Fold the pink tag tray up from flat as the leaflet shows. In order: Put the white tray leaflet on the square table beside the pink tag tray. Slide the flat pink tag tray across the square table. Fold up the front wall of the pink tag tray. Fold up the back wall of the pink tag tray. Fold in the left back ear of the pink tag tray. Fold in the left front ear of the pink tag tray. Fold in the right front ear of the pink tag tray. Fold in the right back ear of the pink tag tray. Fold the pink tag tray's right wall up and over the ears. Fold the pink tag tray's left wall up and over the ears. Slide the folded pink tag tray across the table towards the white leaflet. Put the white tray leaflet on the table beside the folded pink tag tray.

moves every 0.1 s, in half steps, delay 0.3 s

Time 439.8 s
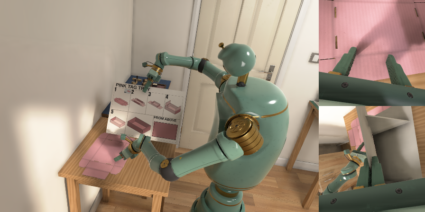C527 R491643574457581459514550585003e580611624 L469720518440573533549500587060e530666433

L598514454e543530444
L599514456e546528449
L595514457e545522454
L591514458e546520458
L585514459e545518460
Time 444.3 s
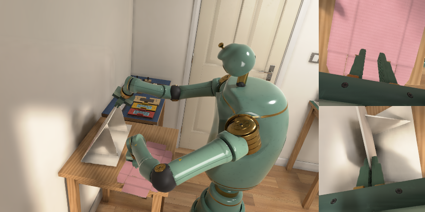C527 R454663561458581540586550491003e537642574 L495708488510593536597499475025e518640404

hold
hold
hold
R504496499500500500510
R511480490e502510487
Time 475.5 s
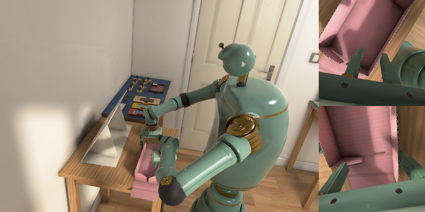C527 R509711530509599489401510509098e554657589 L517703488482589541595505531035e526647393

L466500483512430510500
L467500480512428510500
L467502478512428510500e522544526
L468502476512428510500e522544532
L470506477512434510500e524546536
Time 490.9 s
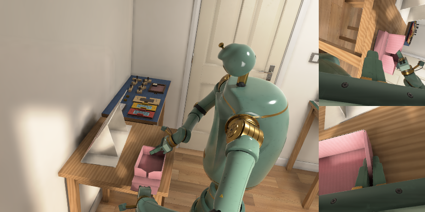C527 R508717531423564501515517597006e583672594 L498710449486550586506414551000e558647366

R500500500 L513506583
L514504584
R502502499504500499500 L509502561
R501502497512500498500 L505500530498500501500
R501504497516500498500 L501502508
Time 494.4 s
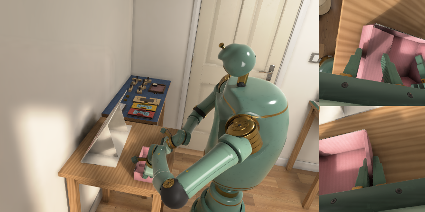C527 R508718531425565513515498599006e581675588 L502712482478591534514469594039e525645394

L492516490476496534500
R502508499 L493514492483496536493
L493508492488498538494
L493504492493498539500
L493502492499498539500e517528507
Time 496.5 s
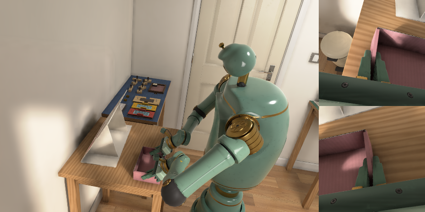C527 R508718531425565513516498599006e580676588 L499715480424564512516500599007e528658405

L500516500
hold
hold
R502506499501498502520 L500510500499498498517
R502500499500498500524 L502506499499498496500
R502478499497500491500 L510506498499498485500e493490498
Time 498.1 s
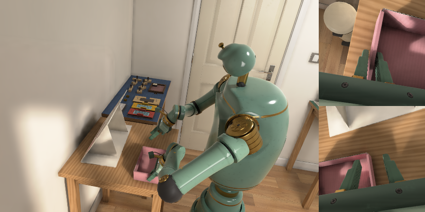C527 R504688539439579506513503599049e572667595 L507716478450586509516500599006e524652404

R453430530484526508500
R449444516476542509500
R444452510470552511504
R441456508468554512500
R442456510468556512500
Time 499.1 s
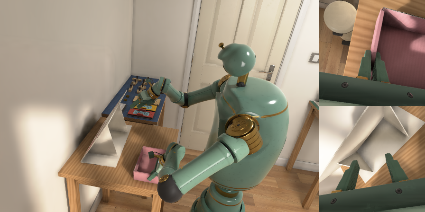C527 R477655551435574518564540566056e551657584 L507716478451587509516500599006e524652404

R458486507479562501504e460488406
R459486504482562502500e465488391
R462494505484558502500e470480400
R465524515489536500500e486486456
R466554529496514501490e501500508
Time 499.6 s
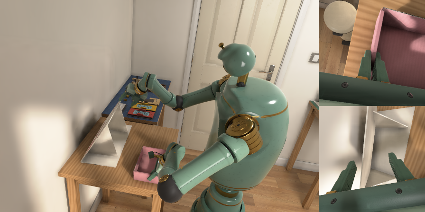C527 R465651554449579535586550513065e539653561 L507716478451587509516500599006e524652404

R467566538e510512526
R470562534501498502469e510510526
R482540519503498501500
hold
R500502500
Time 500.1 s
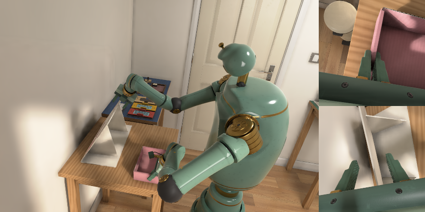C527 R456661559458581540586550490040e538652558 L507716478451587508516500599006e525652404

R500500500500498500475
hold
R501500502500500500500
hold
hold
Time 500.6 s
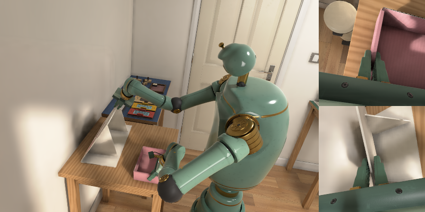C527 R454664561458581541586550491003e538652559 L507716478451586509516499599006e525652404

hold
R500488500
R502476499500498500500e496498489
R503460508499484503500e501502496
R508450516499470503500e506506517
R518448521501466502500
R528454518501466502500
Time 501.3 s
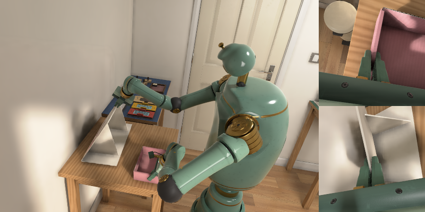C527 R454660561456581538587549495003e538652558 L507716478451586509516499599006e525652404

R533456514501464504500
R539458514501464504500e515514524
R540466515501466502500e515510535
R535474515501466502500
R531482516501464502500
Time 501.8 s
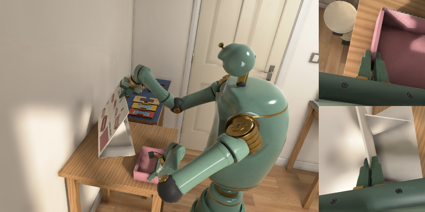C527 R461648566445581521583550525003e541655565 L507716478451587509516499599006e525652404

R529486515501464502500
R527490516501464502500e521504546
R527490516501466502500e525496563
R530490517500466500500e529492568
R531490514500464500500e530490566
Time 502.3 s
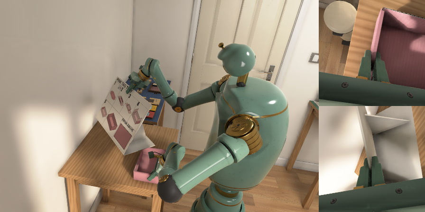C527 R470644570441581501570550551003e545657574 L507716478451587509516499599006e524652404

R533494509498464501500e533492562
R536498504499464503500e536494559
R539498501501464502500e536492553
R540498500500464500500
R539498501499464498500
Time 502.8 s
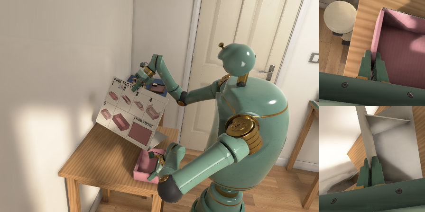C527 R478643573444581481549550571003e553654591 L507716478450586509516500599006e525652404

R539500501498464501500
R539500503498464501500
R539498503498468501500
R524498502500480500500
hold
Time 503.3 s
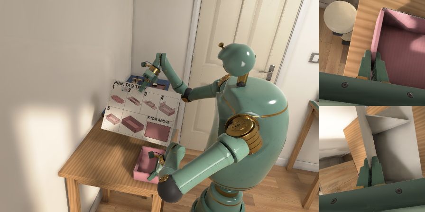C527 R488643574454581464521550584003e561653600 L507716478451586509516500599006e525652404

R501498497
hold
L502498499
L502490499
R502498499497500499500 L497482499
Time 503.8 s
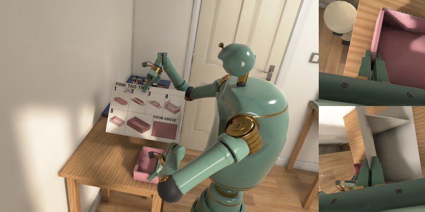C527 R491643574457581460514549586003e563652602 L507716478451587509516500599006e525652404

L477482502
R502498499498500501500 L458490507
L438496512
L428498513
L419498512
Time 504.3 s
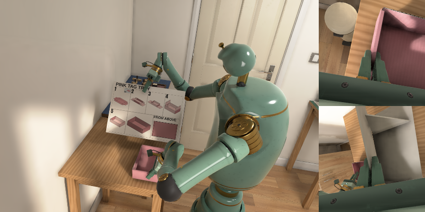C527 R491643574457581460514550585003e563652602 L503713479451587508516500599006e523650404

L411498513e480478522
L405498515e479478529
L404496516
L402496516
L402496516
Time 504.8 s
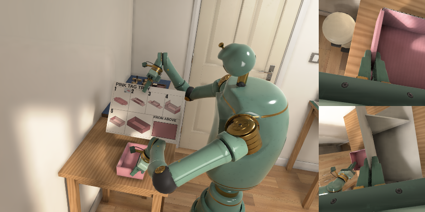C527 R491643574457581460514550585003e563652602 L481713483451587508516500599006e519646409

L404498516
L407498514
L416498514e489490559
L423500511e492492560
L433500509e496494561
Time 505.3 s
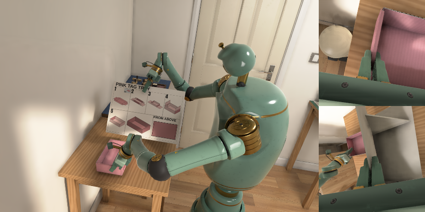C527 R491643574457581460514550585003e563652602 L455713487451587508516500599006e515643422

L448502508e500498558
L470506505e502502540
L490514502
L500512500
L502504499500500500520
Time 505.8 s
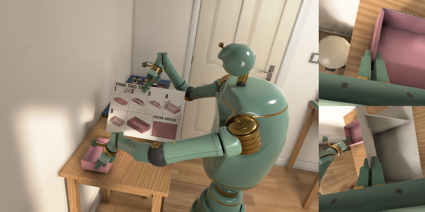C527 R491643574457581460514550585003e563652602 L439714490451587508516500599006e514642437

hold
hold
hold
L504492501500500500504
L515458499
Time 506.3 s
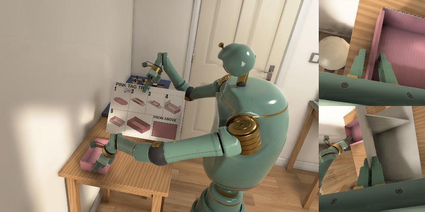C527 R491643574457581460514550585003e563652602 L439716490451587508516500599026e515643438

L524426491
R502496499 L538428465
L545450443
L532474454
L513490483
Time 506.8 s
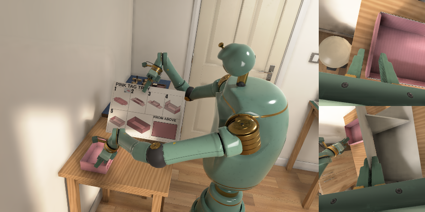C527 R491643574457581459514550585003e563652602 L444704487451587508516500599030e513638426

hold
hold
R500496470498484501500 L527486469e504486458
R497496439498468501500 L555472440501500497506e512478417
R498494424500462500500e472484487 L573472431506500494500e524480402
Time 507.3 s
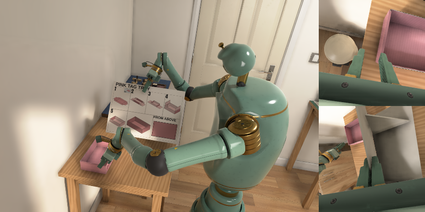C527 R491643574457581459514550585003e563652602 L448701481451587508516500599030e513637417

R498496424500464500500e473482489 L583480440509500490500e531484408
R499498426498464501500e468486477 L587482447509500488500
R499498422498462501500e462492467 L587484447509500488500
R499496420498462501500e460486466 L586486443510502488500
R497496420498464501500e462480471 L587486441510502488500
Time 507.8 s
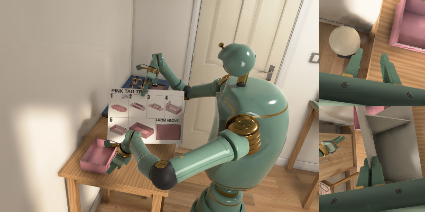C527 R490643556473581448486550585003e555649597 L466695466456589513516494598036e519632394

R497496422498464501500e462480465 L588484443509500488505
R500498423500462500500 L588484445509500488504
R498500435500462500500e464476466 L588484445508502487500
R496500448498464501500e470474470 L582486449509502488500
R495502463498464501500e474472475 L552490468505500492500
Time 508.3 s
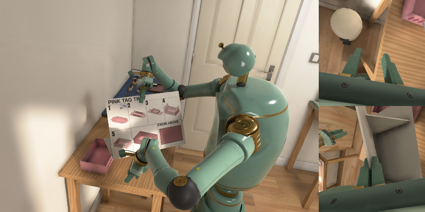C527 R489643535493581442457550575003e545644588 L488691451464591521516484597040e534627374

R495504474500464500500e476466481 L522496490
R493508481500462500500e476464481
R494506483497458503500e475462479
R497512486497456503500e479468478
R500520494498456501500e479466478
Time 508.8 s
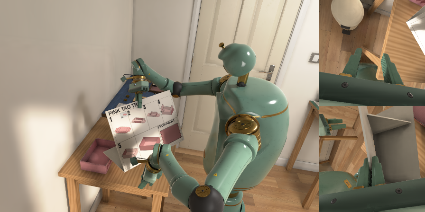C527 R487645525512581443436551557005e538636581 L499689444469592525515479597040e543624365

R498532501498456501500e482470479
R495552508501456502500e486482473
R491586512503460501500e488502466
R487572505498470501500e488506462
R493552505498484501500
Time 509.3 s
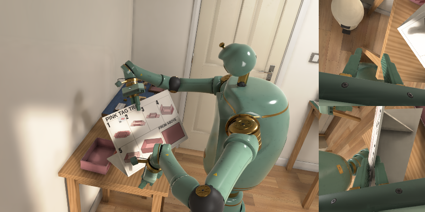C527 R486651523531581450419550532005e533629575 L499689444469592525515479597040e543624365

R497528503
R497516503498498501500
R498508501
R500504500
R502502499496498501540
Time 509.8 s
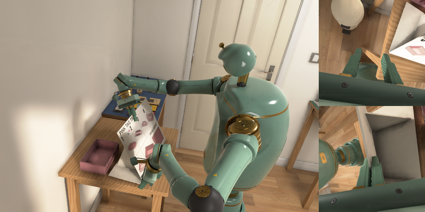C527 R483663524538582456416550521003e531630569 L499689444470592525515479597040e543624365

R503502501496498501540
R502500499494500500540
R500498500496500499521
hold
hold
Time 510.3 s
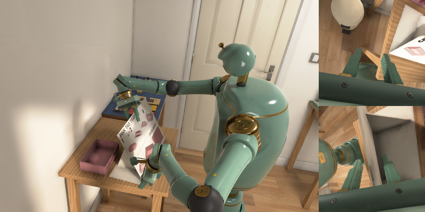C527 R483664524538581455416550520048e531631569 L499689444470592525515479597040e543624365

R501496502501500502515
R498484507502500512500
R494470513504500522505
R494456519506500530500
R497446520507500531500
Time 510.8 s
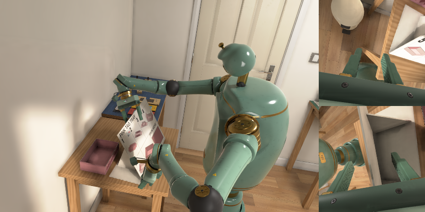C527 R483663524535582455414547520075e532631570 L499689444470592525515479597040e543624365

R507436521507500531500
R521432518506500530500
R551446507504500518500
R575466494e526498548
R572480489e522502537
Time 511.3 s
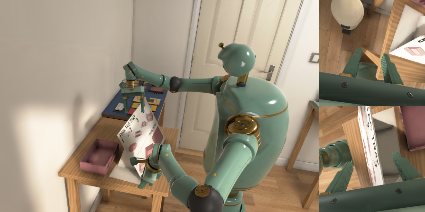C527 R484648529510592461405520522080e536629582 L499689444470592525515479597040e543624365

R554486491e515500524
R530492495
hold
L502500499
hold
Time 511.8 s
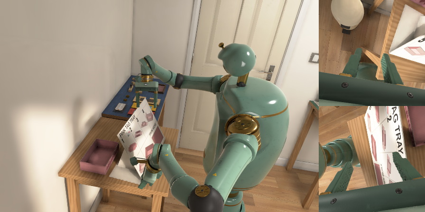C527 R498643528508592462404517522080e541628591 L499689444470592525515479597040e543624365

R502500499
hold
hold
hold
hold
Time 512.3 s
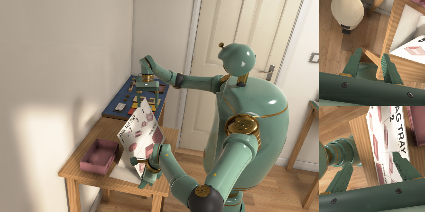C527 R499643528508592462404518522080e541628591 L499689444470592525515479597040e543624365

hold
hold
hold
hold
hold
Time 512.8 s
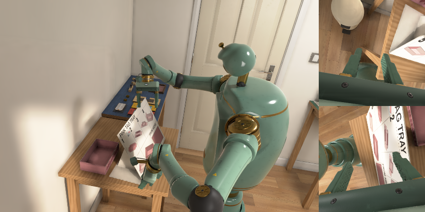C527 R499643528509592462404518522080e541628591 L499689444470592525515479597040e543624365

done
